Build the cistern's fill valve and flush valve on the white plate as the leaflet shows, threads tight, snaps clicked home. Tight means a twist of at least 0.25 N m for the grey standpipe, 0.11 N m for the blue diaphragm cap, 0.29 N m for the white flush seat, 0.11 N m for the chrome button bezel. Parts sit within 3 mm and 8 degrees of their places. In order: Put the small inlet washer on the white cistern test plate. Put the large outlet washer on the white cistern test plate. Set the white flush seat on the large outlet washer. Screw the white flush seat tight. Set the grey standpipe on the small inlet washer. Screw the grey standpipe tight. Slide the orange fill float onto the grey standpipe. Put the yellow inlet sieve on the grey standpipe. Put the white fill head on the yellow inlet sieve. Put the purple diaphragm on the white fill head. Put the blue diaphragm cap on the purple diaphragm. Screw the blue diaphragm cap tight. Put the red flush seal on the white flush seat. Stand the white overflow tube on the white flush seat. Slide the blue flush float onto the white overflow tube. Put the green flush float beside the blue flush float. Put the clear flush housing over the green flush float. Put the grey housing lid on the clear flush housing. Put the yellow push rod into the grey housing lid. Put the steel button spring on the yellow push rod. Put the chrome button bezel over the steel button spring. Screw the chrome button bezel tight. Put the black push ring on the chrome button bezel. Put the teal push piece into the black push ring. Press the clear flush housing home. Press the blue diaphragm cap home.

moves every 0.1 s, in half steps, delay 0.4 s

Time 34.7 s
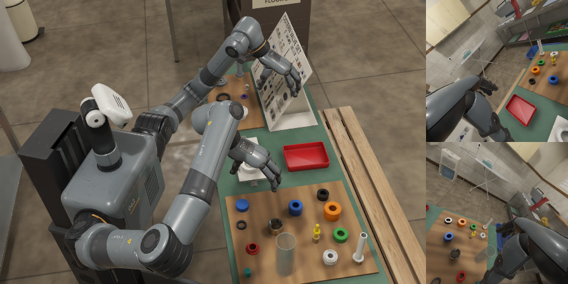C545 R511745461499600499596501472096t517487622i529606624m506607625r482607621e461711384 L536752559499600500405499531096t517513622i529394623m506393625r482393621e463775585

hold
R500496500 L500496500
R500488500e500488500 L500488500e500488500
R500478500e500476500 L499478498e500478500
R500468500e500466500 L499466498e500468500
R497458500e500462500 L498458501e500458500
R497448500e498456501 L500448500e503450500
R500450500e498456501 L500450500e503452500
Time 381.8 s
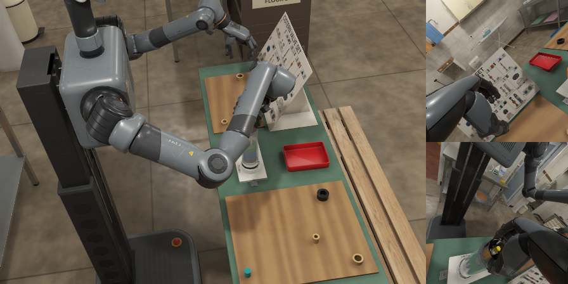C545 R510772542501600501418501557040t516519623i526577625m506575624r487540563e483736459 L508765629499600499400499506050t517487624i527420625m506420625r487459566e402755638

R499506498499600498500
R498506501500602500500
R498506501500602500500m500488497r500501498
R498508501499602498500e453540482
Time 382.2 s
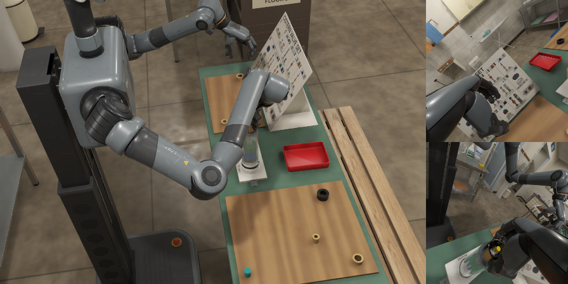C545 R510772542502600499452502588039t516519623i526576624m506574624r487540560e477740449 L508765629499600499400499506050t517487624i527420625m506420625r487459566e402755638

R497508502499604498500e457550505
R497508502500604500500t505528492r500502499
R500508503499602498500
R501506502499602498500 L501500502
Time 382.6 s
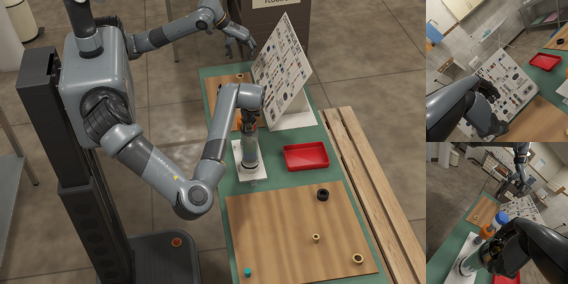C545 R511772542501600498516502599039t516519623i526576624m506574624r487541558e470744442 L508765629499600499400499506050t517487624i527420625m506420625r487459566e402755638

R500506500497604500500
R498506501497596500500
R500500503497562500500
R500498503
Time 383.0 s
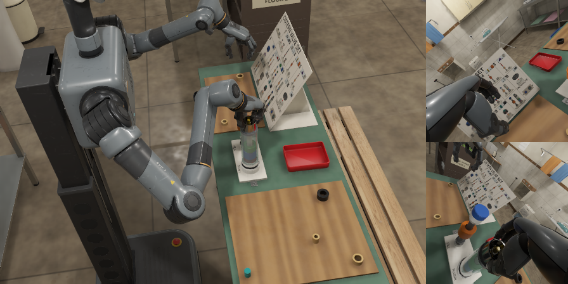C545 R511772542500600498579501561039t516519623i526576624m506574624r486543556e463754446 L508765629499600499400499506050t517487624i527420625m506420625r487459566e402755638

R500498500t504525494i499485497m500489497
Rt503520496i499487498m500492498
hold
hold
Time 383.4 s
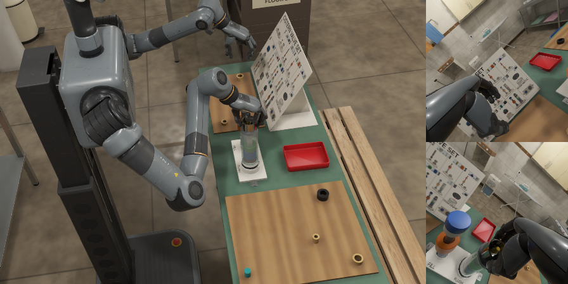C545 R511772542499600497600502509039t517519623i526576624m506574624r486543556e463760461 L508765630499600499400499506050t517487624i527420625m506420625r487459566e402755638

hold
hold
R499498498
hold
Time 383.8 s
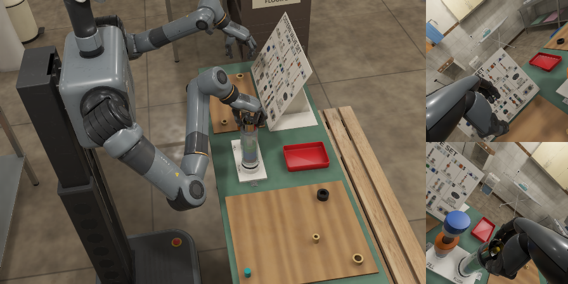C545 R511772542499600497600502509040t517518623i526576625m506574624r486543556e463760461 L508765629499600499400499506050t517487624i527420625m506420625r487459566e402755638

R499498498
hold
hold
R500500500500496500500t501511498i499494499m500496499
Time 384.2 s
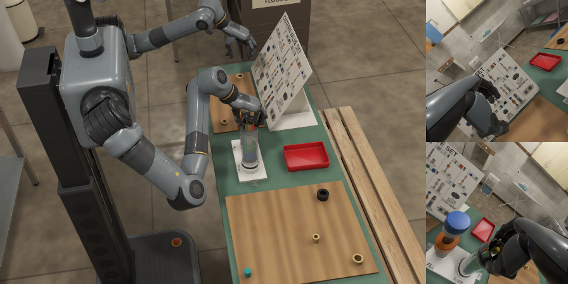C545 R511772542499600497600501509040t517518623i526576625m506574624r486543556e463760461 L508765629499600499400499506050t517487624i527420625m506420625r487459566e402755638

R499500498500490500500t500501500i500499500m500499500
R499498498500480500500t500499500i500501500m500501500
R500500500500464500500t500499500i500502500m500502500
R500500500501434502500t500499500i500502500m500503500
R500500497501408502500t500498500i500503500m500503500e503466424
R500500497501394502500t500493500i501506500m500507500r500499504
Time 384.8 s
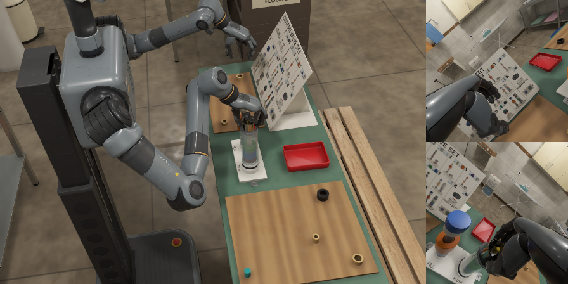C545 R511772542499600497599501513041t517517623i526576625m506574624r486543556e463760460 L508765630499600499400499506050t517487624i527420625m506420625r487459566e402755638

R500500497501390502500t500494500r500499505
R502498499502392503500t500496500i500503500r500499505
R503498500502392503500t500499500r500499505
R501498502504392502500r500499505e542458512
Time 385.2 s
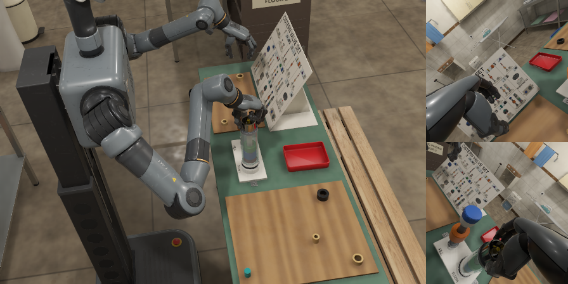C545 R511772542500600496577502563047t517515624i526579625m506578624r486543556e464753446 L508765629499600499400499506050t517487624i527420625m506420625r487459566e402755638

R501498502504392502500r500499504
R501498502501390502500
R503498500501390502500
R501498502500390503500r500500501
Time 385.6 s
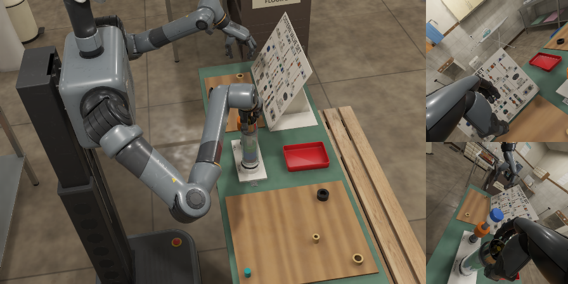C545 R510772542501600497518503598057t517510624i527583625m506583624r487541562e469745441 L508765629499600499400500506050t517487624i527420625m506420625r487459566e402755638

R498498501500398503500
R498498501500436503500 L500500500
R498500501500476503500
hold
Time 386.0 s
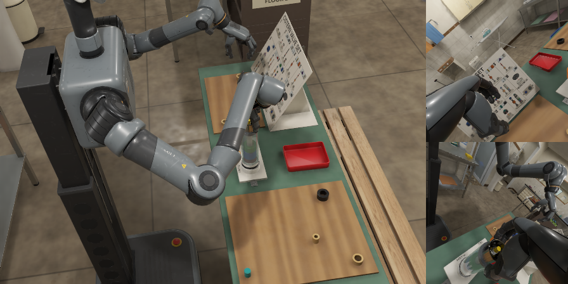C545 R510772542503600500441502581057t517510624i527583625m506583624r487540566e479737451 L508765629499600499400499506050t517487624i527420625m506420625r487459566e402755638

hold
hold
R500500500
hold
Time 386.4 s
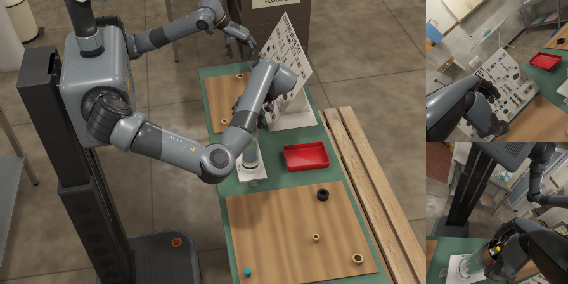C545 R510772542501600501410500544057t517510624i527583625m506583624r487541567e485733462 L508765630499600499400499506050t517487624i527420625m506420625r487459566e402755638

hold
R500502497
hold
R500500500
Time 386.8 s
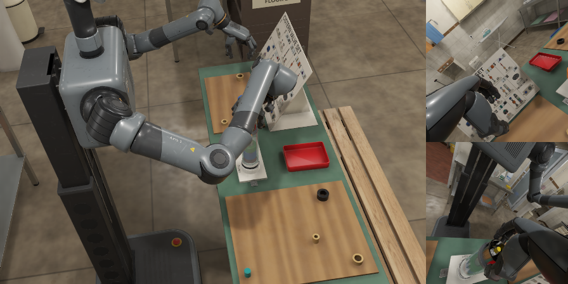C545 R510772542501600501410500544057t517510624i527583625m506583624r487541567e485733462 L508765629499600499400499506050t517487624i527420625m506420625r487459566e402755638

hold
Rt500506500i499494500m500495501
R498498501499502498500t500511500i499489500m500489501
R499498498499504498500t500512500i499488500m500488500
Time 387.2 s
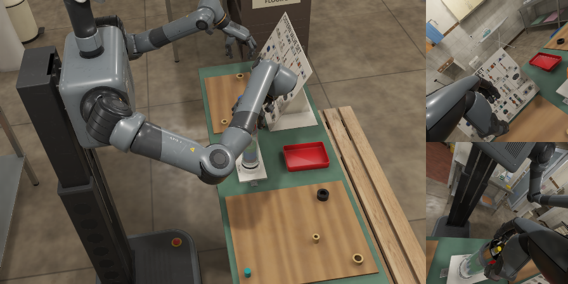C545 R510772542500600501410500544057t517510624i527583625m506583624r487541567e485733462 L508765629499600499400499506050t517487624i527420625m506420625r487459566e402755638

R500498497500506500500t500502500i500499500m500499500
R500498497500506500500t501512498i500496499m500497498r500500498
R500498500500508500500t502523495i499491498m500492497r500500497
R498498501500512500500t503528493i499486497m500487496
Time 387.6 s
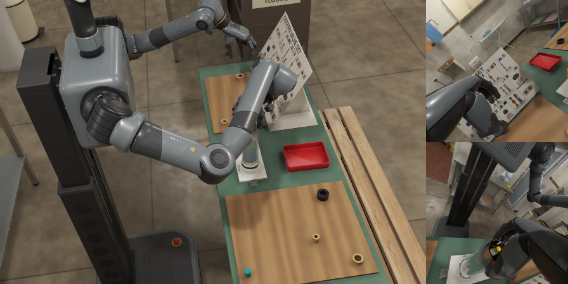C545 R510772542501600500410501544047t517514624i526578625m506579625r487541567e485733462 L508765629499600499400499506050t517487624i527420625m506420625r487459566e402755638

R498498501500520500500r500500497
R500502500502528499500t503528493i499483497m500484496r500500497
R499506498502534499500
R499506498500552500500r500500497
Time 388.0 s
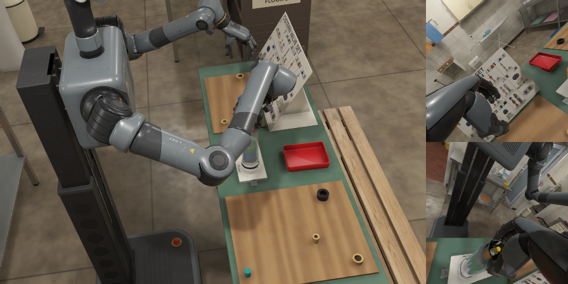C545 R510772542501600500413501549041t517518623i526576625m506576624r487541565e484734461 L508765629499600499400499506050t517487624i527420625m506420625r487459566e402755638

R499506498500578500500m500486496
R498506497500596500500
R498506497500602500500t503529492r500501497
R498506497500602500500e449532452
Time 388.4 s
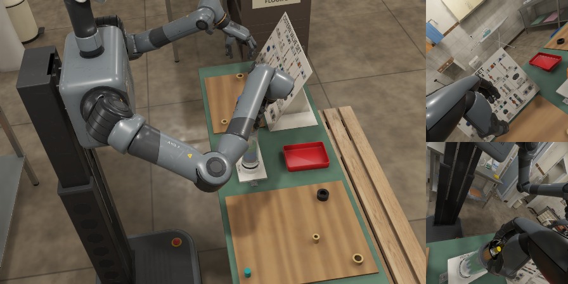C545 R510772542502600500424501565040t516519623i526575625m506575625r487541562e482736456 L508765629499600499400499506050t517487624i527420625m506420625r487459566e402755638

R497506500499602498500
R497506500499602498500
R497506500499602498500r500501499e462550512
R498506501499604498500
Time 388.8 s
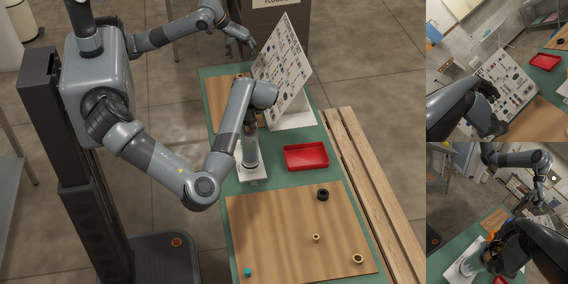C545 R510772542501600499488501599040t516519623i526575625m506575625r487541558e471742441 L508765629499600499400499506050t517487624i527420625m506420625r487459566e402755638

R498506501499604498500
R498506501499604498500
R498506501499604498500
R498502501497580500500
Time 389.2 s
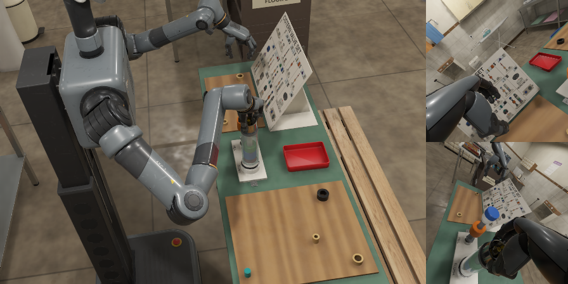C545 R511772542501600498559501581040t516519623i526575625m506575625r487542557e464752443 L508765629499600499400499506050t517487624i527420625m506420625r487459566e402755638

R498498501497538500500
R498496501498510501500t505528492
hold
hold
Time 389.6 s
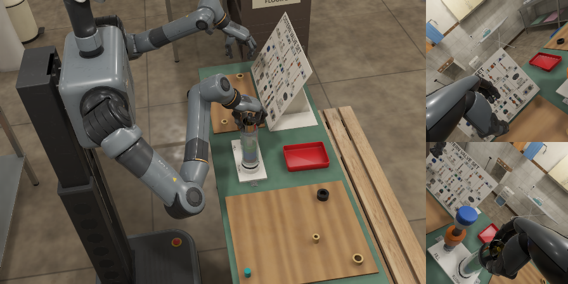C545 R511772542500600499597500526040t516519623i526575625m506575625r486543556e463759455 L508765629499600499400499506050t517487624i527420625m506420625r487459566e402755638

hold
hold
hold
hold
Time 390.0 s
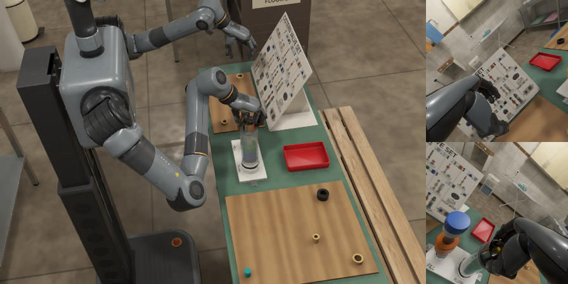C545 R511772542499600498600501509040t517519623i526575625m506575625r486543556e463760460 L508765629499600499400499506050t517487624i527420625m506420625r487459566e402755638

R500500500500496500500t502522496i499488498m500489497
R500500500500490500500t501507499i500496499m500496499
R499500498500480500500t500499500i500501500m500501500
R499500498500464500500t500499500
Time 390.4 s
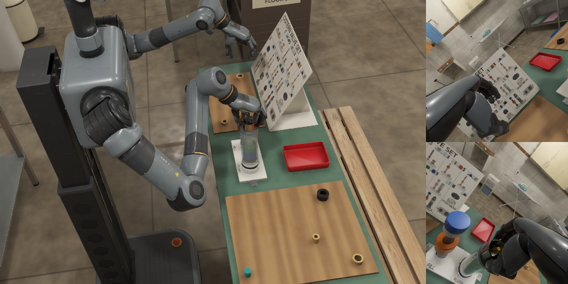C545 R511772542500600498600501509040t517519623i526575625m506575625r486543556e463760461 L508765629499600499400499506050t517487624i527420625m506420625r487459566e402755638

R499500498500434500500t500499500i500502500m500502500e502476440
R500500497500408503500t500499500i500502500m500502500
R500500497501394502500t500495500i501506500m500506500r500499502
R500500497501392502500t500492500i501507500m500509500r500499505
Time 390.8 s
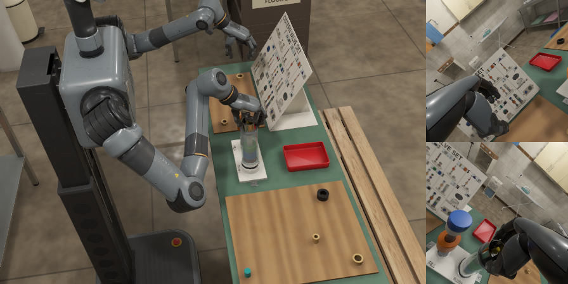C545 R511772542500600498599500517042t517517624i526576625m506575625r486543556e463759458 L508765629499600499400499506050t517487624i527420625m506420625r487459566e402755638

R502498499501392502500t500494500i500504500m500505500r500499505
R503496500501392502500t500498500r500499505
R503498500501392502500r500499505
R503498500502392503500r500499505e546464534
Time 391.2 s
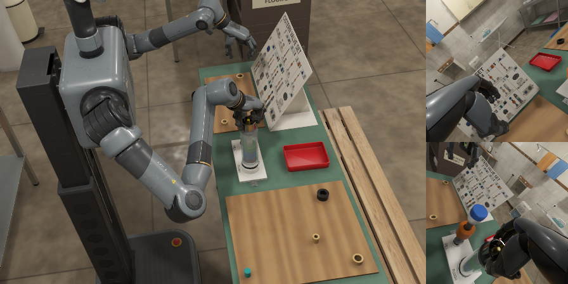C545 R510772542501600497571502571047t517515624i526579625m506579625r486542557e464753445 L508765629499600499400499506050t517487624i527420625m506420625r487459566e402755638

R503498500502390503500
R501498502501390502500
R501498502500390503500
R501498502500398503500
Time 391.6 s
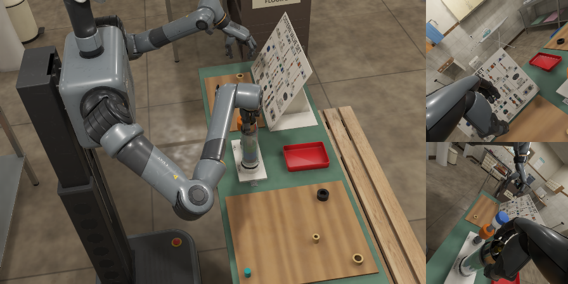C545 R510772542502600497498503600057t517510624i527583625m506584625r487541563e471741441 L508765629499600499400500506050t517487624i527420625m506420625r487459566e402755638

R500498503498436501500
R498500501498476501500
R498498497
hold
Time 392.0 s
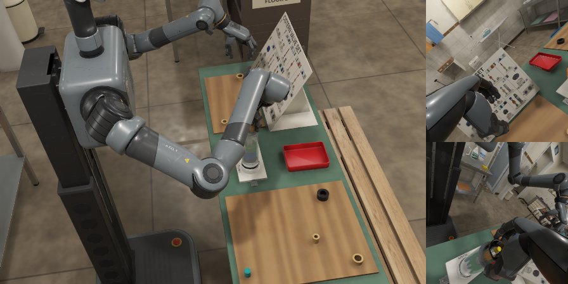C545 R510772542502600500426501568057t517510624i527583625m506584625r487540566e482735455 L508765629499600499400499506050t517487624i527420625m506420625r487459566e402755638

hold
hold
R501502502499502498500t499505500i500495500m500494500
R500502500499504498500t499511500i499489500m500488500
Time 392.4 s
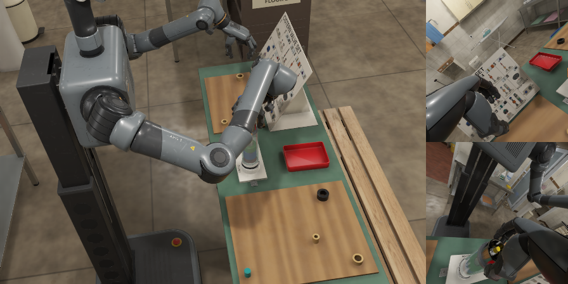C545 R510772542501600501410500544057t517510624i527583625m506584625r487540566e485732462 L508765629499600499400499506050t517487624i527420625m506420625r487459566e402755638

R499502498500504500500t500512500i499488500m500487500
R499500498500506500500t500510500i500495500m500494500
R500500500500508500500t501504499m500498499
R500500500500510500500t502515497i499493498m500494497r500500498
